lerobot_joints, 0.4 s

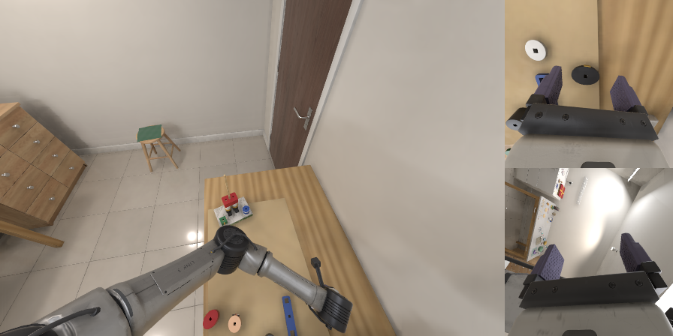R joints 139 7 9 103 143 -53 102, -157 -241 988, -85 49 -20, -41 -35 84, 94. L joints 49 -8 -97 81 -145 90 115, 359 -154 80, 26 10 -96, 35 -94 0, 80. Torso joints 490. Base. Head 25 51. Camera 229 32 834, 57 27 -78, 43 -90 0
{"right_j1.pos": 138.7, "right_j2.pos": 6.5, "right_j3.pos": 8.8, "right_j4.pos": 103.0, "right_j5.pos": 143.4, "right_j6.pos": -53.5, "right_j7.pos": 102.3, "right_grip.pos": 100, "left_j1.pos": 48.5, "left_j2.pos": -8.0, "left_j3.pos": -97.5, "left_j4.pos": 80.7, "left_j5.pos": -145.1, "left_j6.pos": 90.5, "left_j7.pos": 115.0, "left_grip.pos": 86, "t1.pos": 490.1, "forward.pos": 0.0, "left.pos": 0.0, "turn_left.pos": 0.0, "pan.pos": 25.3, "tilt.pos": 51.1}

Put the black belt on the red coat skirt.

{"right_j1.pos": 138.7, "right_j2.pos": 6.5, "right_j3.pos": 8.8, "right_j4.pos": 102.9, "right_j5.pos": 143.4, "right_j6.pos": -53.5, "right_j7.pos": 102.3, "right_grip.pos": 100, "left_j1.pos": 48.1, "left_j2.pos": -7.9, "left_j3.pos": -97.8, "left_j4.pos": 80.3, "left_j5.pos": -145.5, "left_j6.pos": 89.8, "left_j7.pos": 114.9, "left_grip.pos": 86, "t1.pos": 490.0, "forward.pos": -0.1, "left.pos": -0.1, "turn_left.pos": 0.0, "pan.pos": 25.3, "tilt.pos": 51.1}
